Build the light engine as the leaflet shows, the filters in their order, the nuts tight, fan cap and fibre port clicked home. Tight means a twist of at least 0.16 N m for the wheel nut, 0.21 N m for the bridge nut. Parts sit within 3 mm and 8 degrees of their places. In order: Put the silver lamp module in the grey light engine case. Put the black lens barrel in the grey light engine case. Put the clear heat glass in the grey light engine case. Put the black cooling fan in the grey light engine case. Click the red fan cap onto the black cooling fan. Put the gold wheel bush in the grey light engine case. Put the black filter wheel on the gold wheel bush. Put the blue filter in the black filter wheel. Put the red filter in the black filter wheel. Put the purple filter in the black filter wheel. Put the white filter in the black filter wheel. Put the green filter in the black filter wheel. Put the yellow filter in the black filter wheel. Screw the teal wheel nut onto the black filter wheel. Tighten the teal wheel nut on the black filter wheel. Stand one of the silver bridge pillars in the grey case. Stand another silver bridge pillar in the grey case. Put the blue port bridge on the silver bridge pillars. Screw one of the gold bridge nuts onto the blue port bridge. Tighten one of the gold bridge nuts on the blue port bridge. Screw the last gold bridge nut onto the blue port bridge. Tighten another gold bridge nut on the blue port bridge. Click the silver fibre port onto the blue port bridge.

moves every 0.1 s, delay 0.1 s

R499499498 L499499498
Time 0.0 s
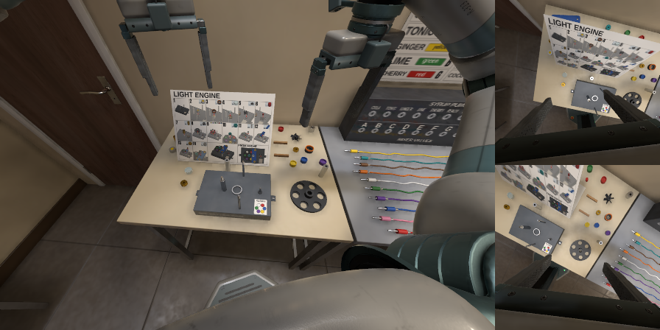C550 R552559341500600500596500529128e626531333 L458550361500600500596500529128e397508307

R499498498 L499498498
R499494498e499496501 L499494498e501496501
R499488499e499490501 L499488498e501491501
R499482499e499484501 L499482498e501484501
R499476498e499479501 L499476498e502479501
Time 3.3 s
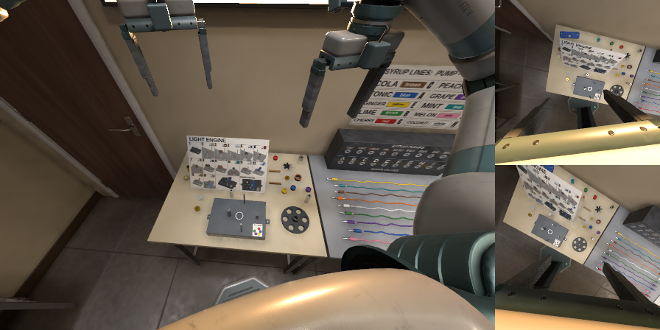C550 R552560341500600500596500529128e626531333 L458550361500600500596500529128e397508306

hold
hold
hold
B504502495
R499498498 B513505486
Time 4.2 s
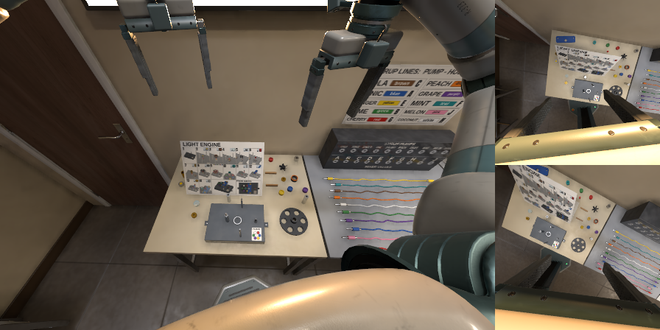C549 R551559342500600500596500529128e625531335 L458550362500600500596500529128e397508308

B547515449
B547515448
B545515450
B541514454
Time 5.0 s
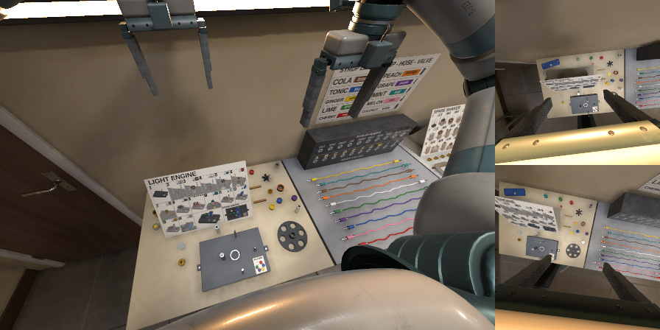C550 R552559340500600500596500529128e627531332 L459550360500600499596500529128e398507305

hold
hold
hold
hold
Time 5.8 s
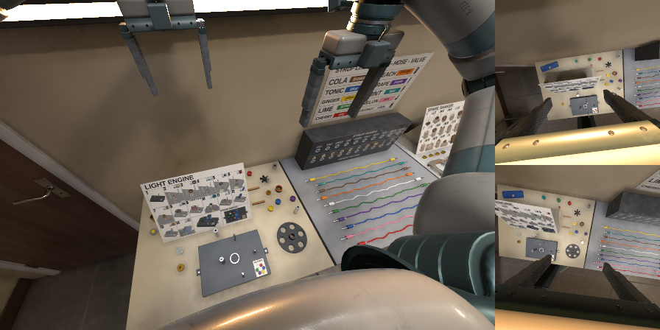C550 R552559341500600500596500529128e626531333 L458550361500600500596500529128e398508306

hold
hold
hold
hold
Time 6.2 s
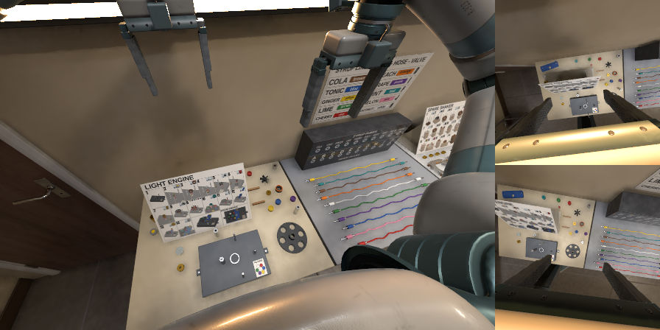C550 R552559341500600500596500529128e626531333 L458550361500600500596500529128e397507306

R498508501500501500500e502501498 L494506496500497500500e495498496
R498518504500503500492e506500495 L488514492500493500491e487496491
R497535508500506500500e510502491 L479527486500487500500e474502487
R495549512500508500494e510511494 L472539480500483500488
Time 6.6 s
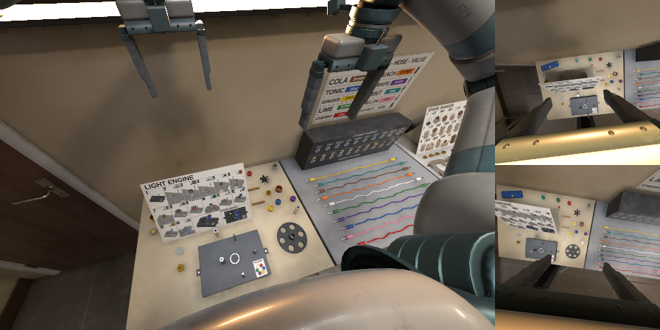C550 R552562341500600499596500528120e627531332 L457552360500600500595500531123e396507305

R494561515501510500500e508520497 L465550476500479500500
R494567517501511500493e505526500 L462557475500476499493
R494569518501511500500 L460559475500475499500
R495569518501511500494 L460559475500475499493
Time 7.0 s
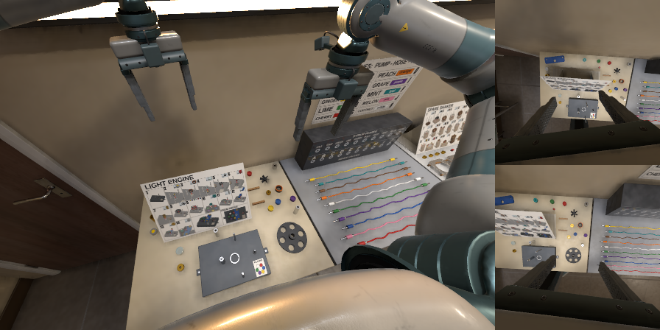C550 R550579347500600499598500518107e630535331 L447566354500600500586500551104e383511300

R496570516501511500500 L460557474500475500500
R497570515501511500494 L461557473500475500492
R497571516501511501500 L461557473500475500500e464530474
R496571517501511501493 L461558473500475500493e466530473
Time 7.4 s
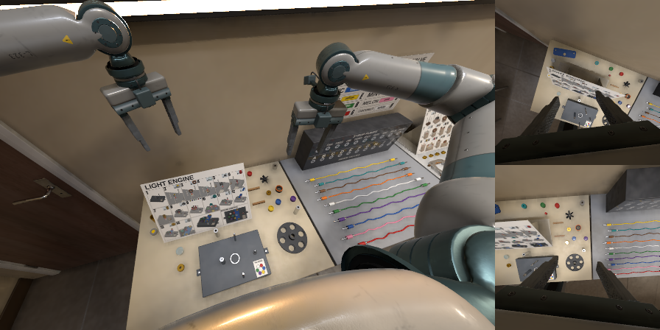C550 R549602352501600499600499506095e630545332 L435585346500600501568499573089e369521291

R496570518501511500500 L461559474500475500500e468530472
R497569518501512500494 L461560474500474500493e470533472
R497569519501512500500 L461560474499474500500e472532471
R497570519501512500494e489528507 L461559473500474500492
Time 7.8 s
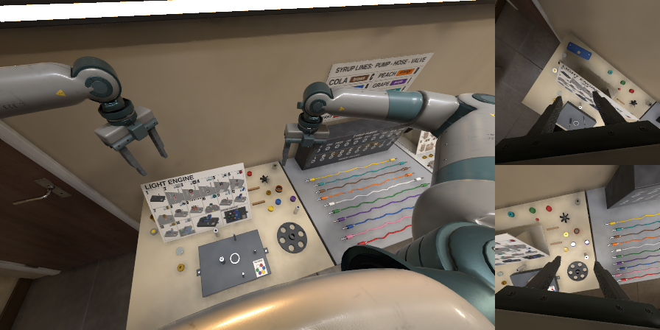C550 R548625359500600499600500493082e629555333 L423604339500600501545499589075e359531282

R496570519501511500500e484530509 L462559473500475500500
R495570520501511500493e482529510 L462559473500475500493
R495571521501511500500 L461559473500475500500
R495571521501512500494 L461559473500475500494
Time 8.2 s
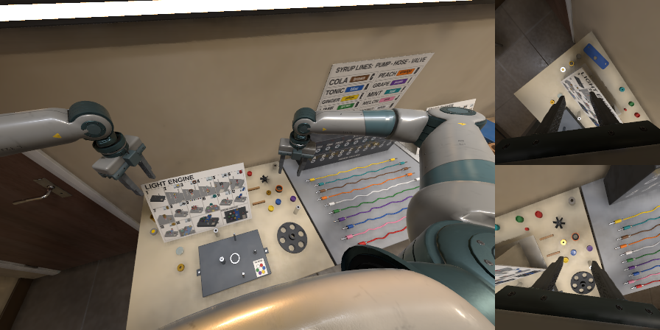C550 R547648365500600499598499480069e625564335 L410624331500600500518500598060e350541272

R496571521501512500500 L462559473500476500500
R496571520501512500495 L464559474500477500494
R497568518501510500500 L468557478501480500500
R498563516502509501500 L474556483501483500500
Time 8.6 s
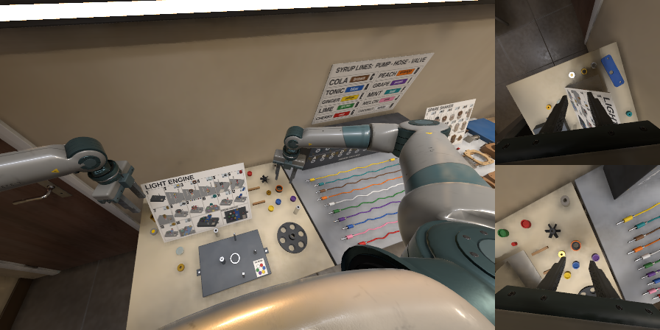C550 R546671372501600499595499468058e618575338 L398643322500600500491500600048e345551261

R499551511502506501500 L481554486501488500500e498524490
R500538506 L487553489500491500500
R500522503501502500500 L493551493
L496549496500497501500
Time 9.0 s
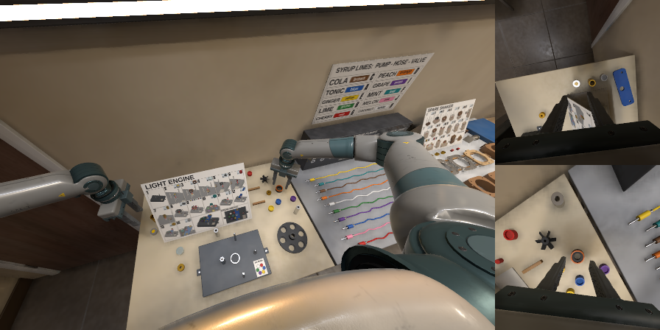C550 R545689376500600499592500461058e613585339 L391661318500600500475500597048e343560256

R500503500 L498547497
L499546498
L500545498e509523511
L500543498e509521511
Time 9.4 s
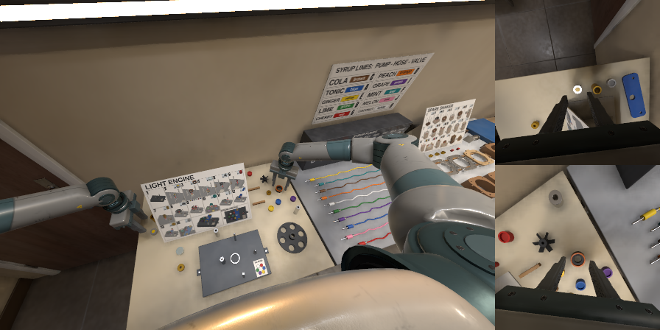C550 R545692376500600500592499460058e611586339 L390677317500600500472500596048e345568258

L501538498501500500500
L501530498
L501519498
L500509499
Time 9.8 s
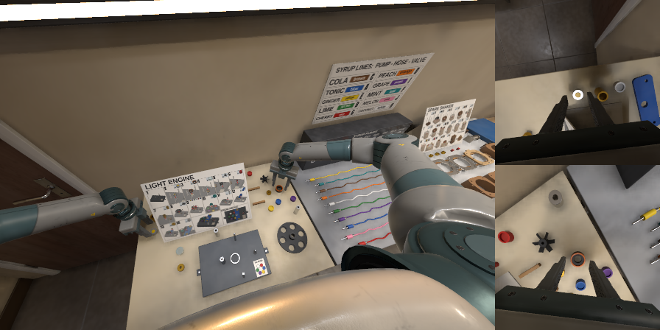C550 R545692376500600500592500460058e611586338 L390690317500600500472500596048e348574261

hold
hold
hold
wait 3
R500498498 L500498498
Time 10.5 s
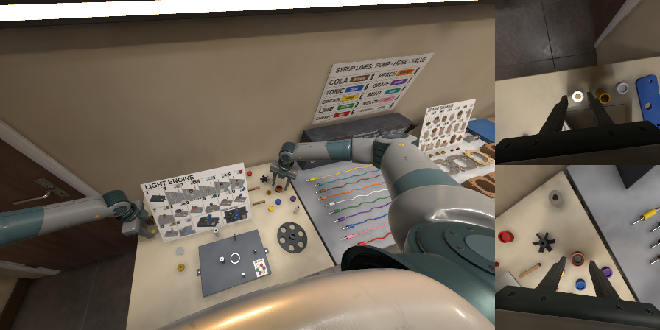C550 R545692376500600500592500460058e611586338 L390693317500600500472500596048e348576261

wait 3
R501499499
hold
L501500500
L503504500
L504509501
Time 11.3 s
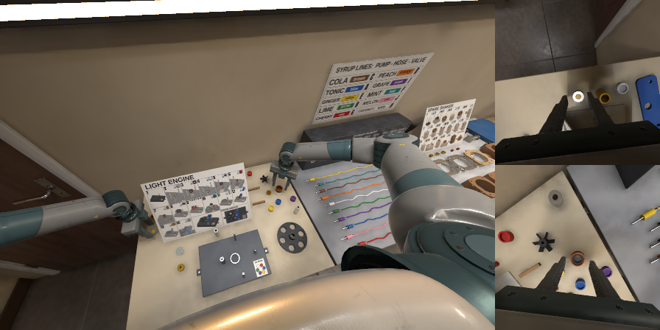C550 R545692376500600500592500460058e612586338 L390692316500600500472500596048e348575261

L504513501
L502514501
L501511500
L500507500
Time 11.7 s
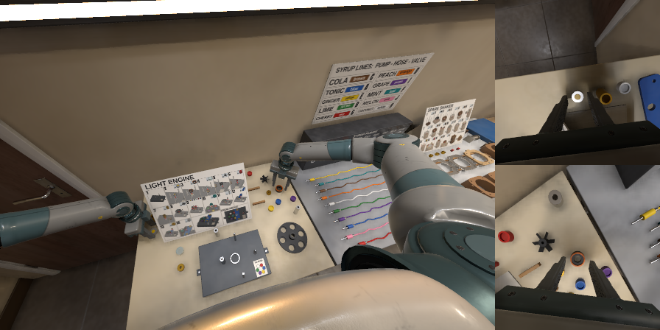C550 R545692376500600500592500460058e612586338 L391696317500600500472500596048e349578262

L500503500
hold
hold
L500500499500500500474
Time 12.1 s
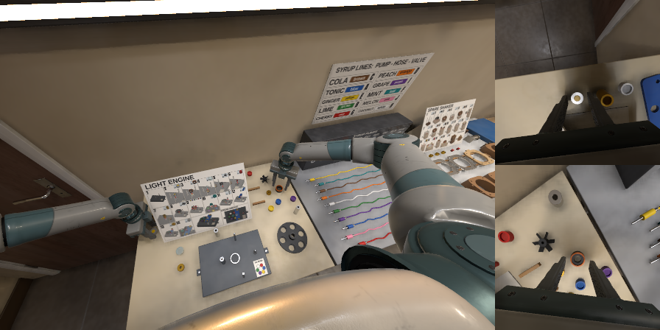C550 R545692376500600500592500460058e612586338 L391698317500600500472500596048e350579263

hold
hold
hold
L501498499
L500491498500500500491
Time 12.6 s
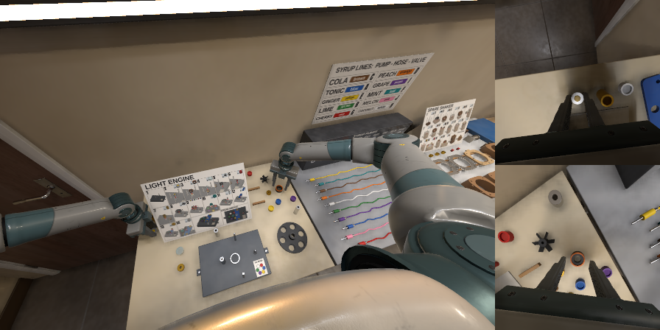C550 R545692376500600500592500460058e612586338 L391698317500600500472500596029e350579263

L500482496
L499472486500501500500
L500467473500502500500
L501464457500504500500e482478468
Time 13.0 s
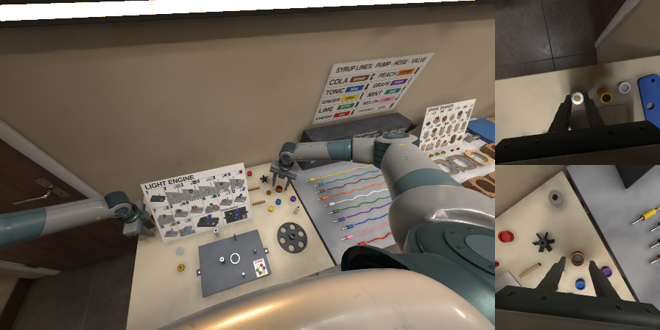C550 R545692376500600500592500460058e612586338 L391693315500600500473499596028e348577261

L505464447500505500500e481478462
L517464445500506500500e485482467
L532466450499507499500e491489479
L548469462499507499500e499496500
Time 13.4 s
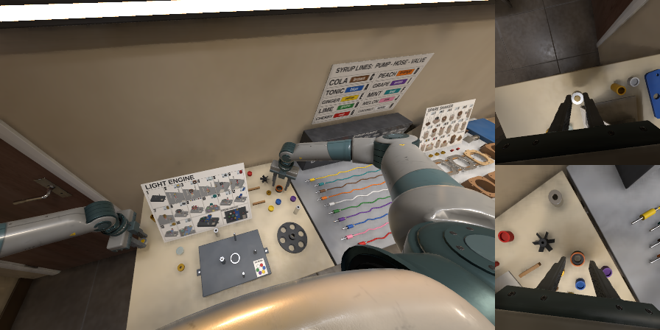C550 R546692376500600500592500460058e612586339 L392683302500600501477499597028e342570249

L559473474499507500500e508504522
L567477485499506500500e516511540
L571481491499506500500e524515553
L573483494499506500500e530518560
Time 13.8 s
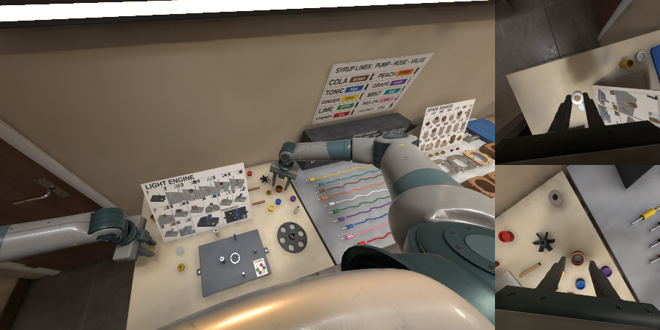C550 R545692376500600500592500460058e611586339 L412673292500600501485499599028e343570252

L572484494500506500500e536520562
L573485495500506500500e543521565
L573485495500506499500e549521564
L573485495500506499500e555520563
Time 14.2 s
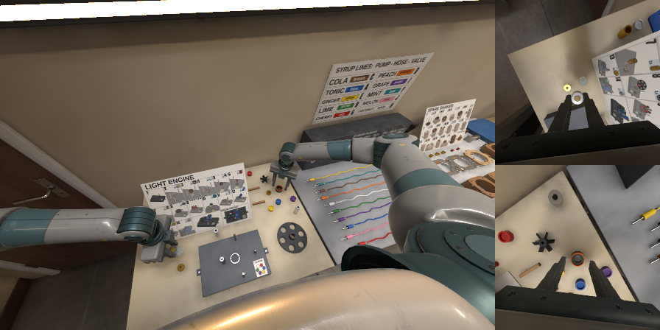C550 R545692376500600500592499460058e611586339 L435668291499600500492500600028e354576272

L573485495500506499500e560519561
L573485495500506500500e566517560
L574485496500506500500e572517556
L574486496500505499500e575514550
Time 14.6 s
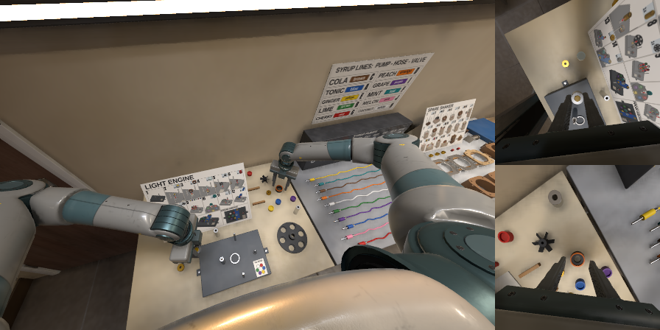C550 R545692376500600500592499460058e611586338 L458663289500600500499500600028e372583292

L572490496500505499500
L564503496500505499500
L553517496
L537532497501503499500
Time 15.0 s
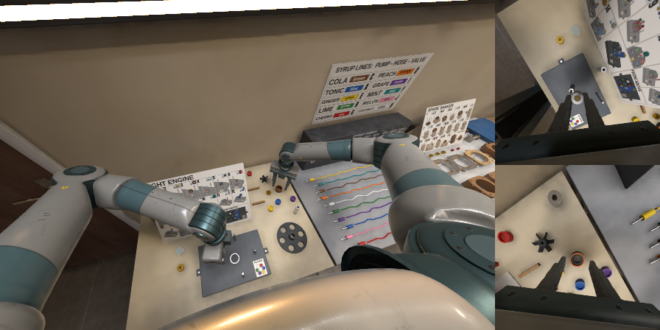C550 R545692376500600500592500460058e611586338 L480662289500600500504500600028e396588307

L522541497501502499500
L511545498
L505544498
L502537498
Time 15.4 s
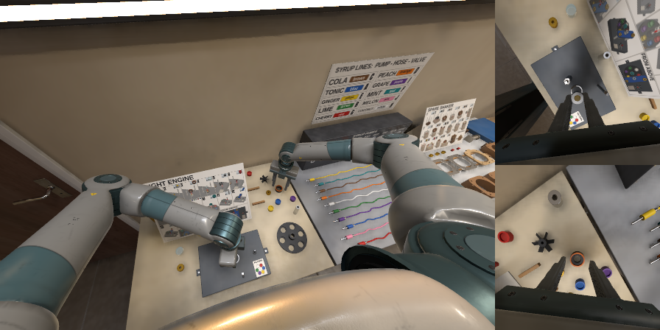C550 R545692376500600500592500460058e611586338 L488675288500600500506500600028e406597307

L500529498e502513493
L500518498
hold
hold
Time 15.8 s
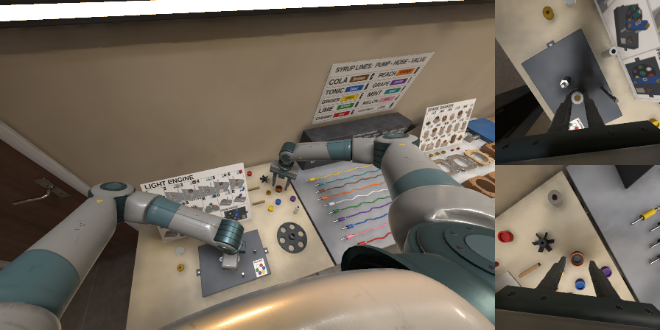C550 R545692376500600500592500460058e611586338 L489684288500600500506500600028e407603305

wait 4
L499500499
hold
hold
R499505500 L499502497
R499512501 L499504497
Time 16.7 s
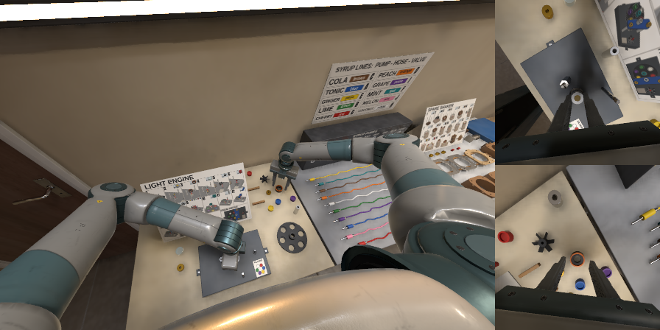C550 R545692376500600500592500460058e611586338 L489684288501600500507500600028e407603304

R500518500 L498507497
R500519499 L498508498
R500514499 L499508498
R499508499 L499507499
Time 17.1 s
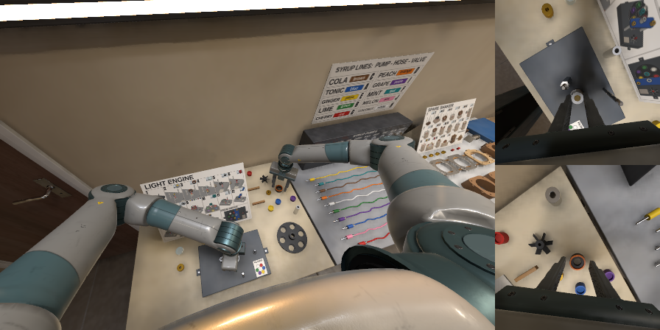C550 R545697376500600499592499460058e609588338 L488686288501600500507500600028e406604303

R499503499 L499505499
hold
R500500499
R500499499500500500474
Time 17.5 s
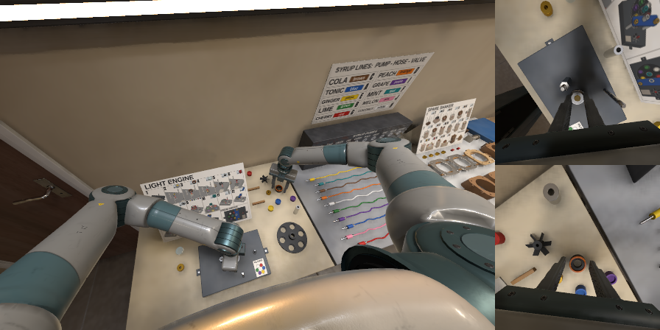C550 R545699377500600500592500460058e608590338 L488688288501600500507500600028e406605303

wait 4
R499499499500500500490
hold
hold
hold
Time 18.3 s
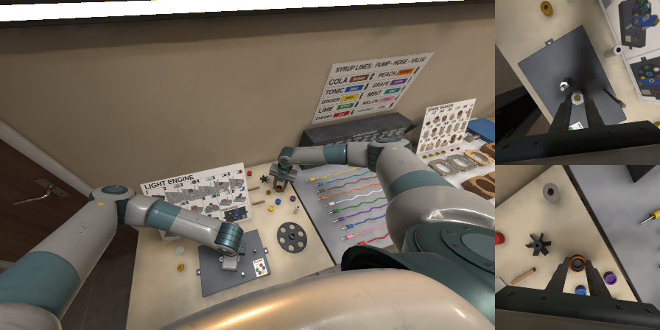C550 R545699377500600500592500460039e608590338 L488688288501600500507500600028e406605303

hold
hold
R499499499
hold
hold
L499499499
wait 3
R499490498 L499499499500500500515
R499482496 L499498499500500500508
R494475486 L499492499
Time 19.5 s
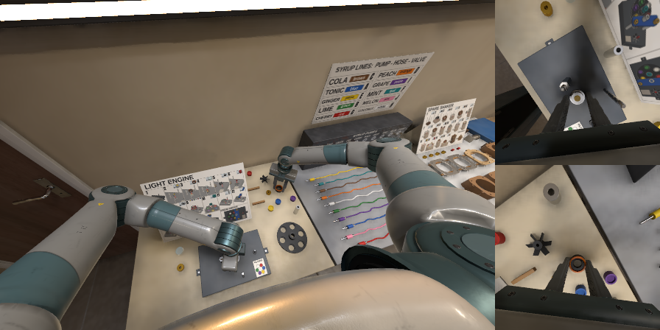C550 R545698376500600500592500460039e609590338 L488688288501600500506500600043e406605303

R489474473 L498483498
R482475458 L498469498
R477477446 L498456499
R474477438 L493448500
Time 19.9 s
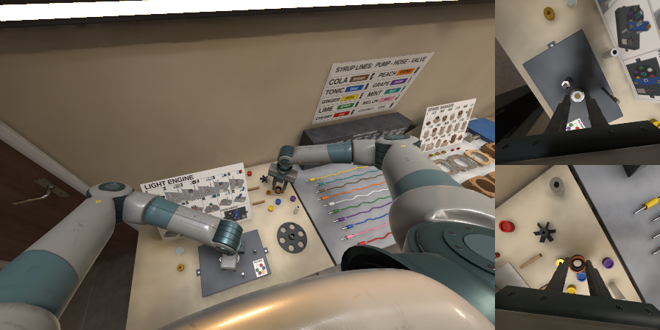C550 R541690368500600500592500460039e612587338 L488682288501600500506500600036e406603304

R472477435 L485448501
R470479434 L471461503500500501500
R468481433 L457477506500500501505
R465483432 L445498508e443477480
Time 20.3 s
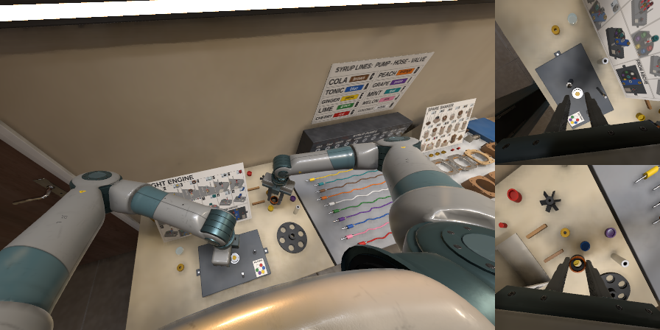C550 R532683348500600500592500460039e612587337 L482667289500600500507499600036e401594307

R462485433 L437513509e436482469
R459486434 L434524508e435487461
R458487437 L433529508500500500505e438489456
R458489439 L434529507e442489454
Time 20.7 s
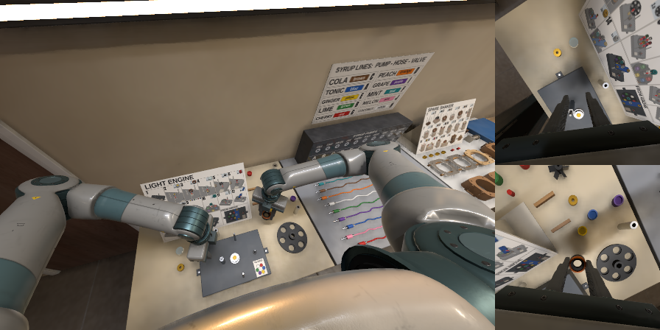C550 R521679327500600500592500460039e604594339 L463671292500600500506500600046e383588299

R457491441 L434529507e446488453
R454492441 L432529506e451487452
R451492442 L433530506501500500504e456487453
R450493442 L440529505
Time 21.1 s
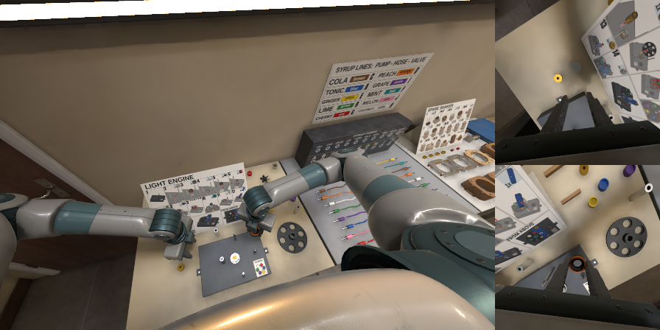C550 R507676308500600500591500460039e587603341 L442680294500600500507500600050e365584284

R452496444 L451528504
R460505452 L468526502
R469515463 L484523501
R482522476 L495516500500500501500
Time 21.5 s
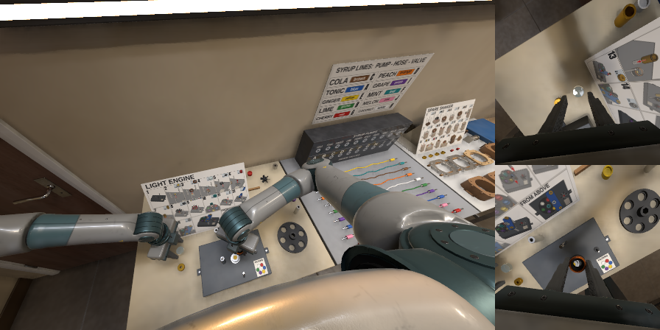C550 R493676291501600500592499460039e565614339 L428690296501600501507499600050e357582273

R492523487
R498517495 L502503499
hold
hold
